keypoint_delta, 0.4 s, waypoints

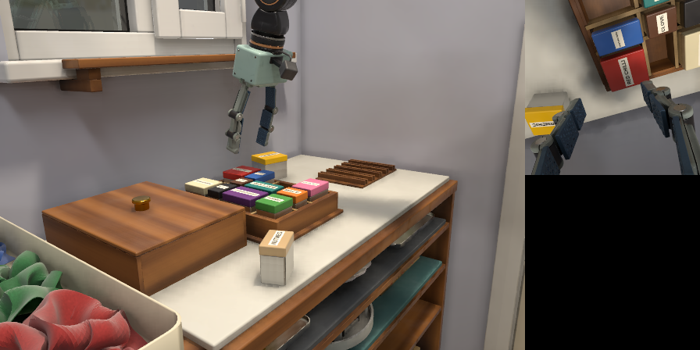R -32 165 858, -21 96 20, -67 0 -74, 73. Camera 1080, -1 27 96, 100 3 0

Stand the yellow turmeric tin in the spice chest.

R559514570499482533468481555
